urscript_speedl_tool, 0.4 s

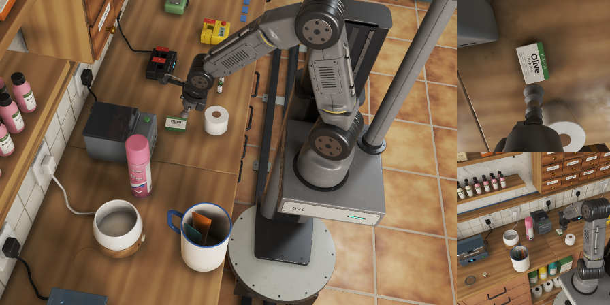R -32 1105 935, -23 97 8, 8 -6 99, 40. Camera 1169, 7 80 59, 100 -9 0

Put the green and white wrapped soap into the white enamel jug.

speedl(in_tool([0.014, 0.001, 0.081, 0.13, -0.50, 0.02]), a=5)
rq_move(0)
